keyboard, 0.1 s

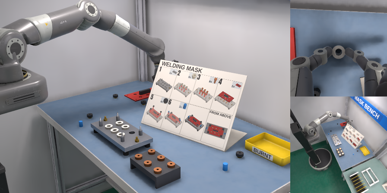R 113 644 1701, 29 94 20, 57 0 -82, 28, tips 0 -27 175, 30 124 158, 0 24 178, -30 121 160. Base. Camera 685, -1 36 93, 100 3 0

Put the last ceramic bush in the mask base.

> r7 x17 thumb 0 2 0 middle 0 -2 0 ring 0 -4 4
